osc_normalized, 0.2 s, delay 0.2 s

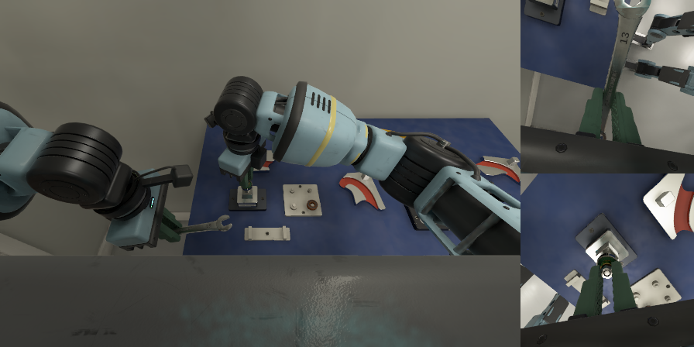R 423 33 104, 0 0 -100, 89 -45 0, 13. L 278 160 143, 1 -21 -98, -100 -7 0, 12. Base. Head 0 54. Camera 114 0 552, 59 0 -81, 0 -100 0

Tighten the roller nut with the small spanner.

[0.000, 0.000, 0.000, 0.000, 0.001, -0.474, 0.84, 0.000, 0.000, 0.000, 0.000, 0.000, 0.000, 1.00, 0.000, 0.000, 0.000, 0.000, 0.000]
